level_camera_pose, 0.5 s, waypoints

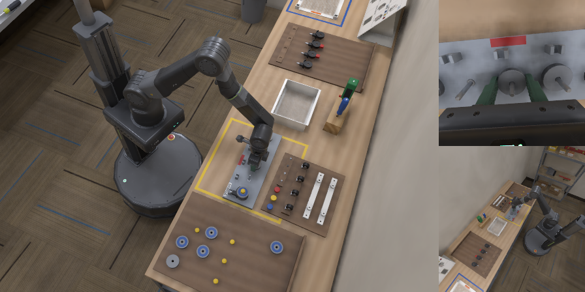R 163 1378 715, 0 100 0, 40 0 92, 49. Base. Camera 2189, 0 86 50, 100 0 0
R541845429500600500540500592049 B500500500

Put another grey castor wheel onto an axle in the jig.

R541845429500600500540500592061
